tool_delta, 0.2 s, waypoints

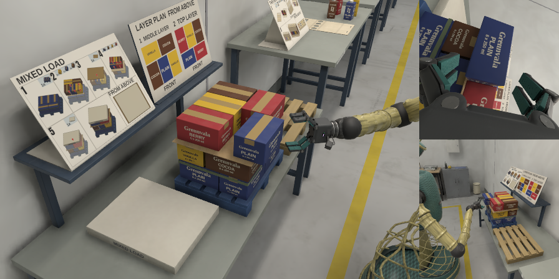R 284 746 1132, -99 -1 -16, 1 -100 0, 112. Base. Camera 1040, 0 56 83, 100 0 0

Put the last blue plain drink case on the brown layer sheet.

R515500511507482501500 B500500500
